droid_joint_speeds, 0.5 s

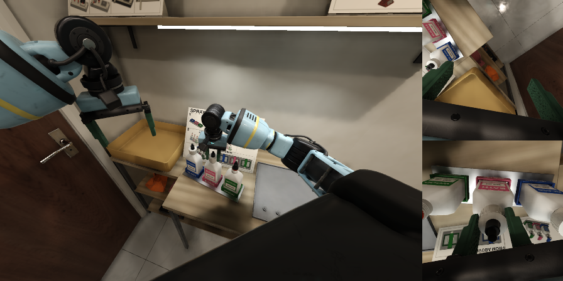R joints 72 32 -58 91 65 -105 83, 503 -199 180, 1 0 -100, 57 82 1, 36. L joints 108 16 -72 84 -84 111 -110, 467 61 405, 0 0 -100, 0 100 0, 110. Torso joints 505. Base. Camera 109 -32 639, 71 -28 -65, -37 -93 0

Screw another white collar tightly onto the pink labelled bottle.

[-0.15, -0.11, 0.26, -0.03, -0.19, -0.16, 1.93, 0.76, 0.00, 0.00, 0.00, 0.00, 0.00, 0.00, 0.00, 0.00, 0.001, 0.000, 0.000, 0.000]
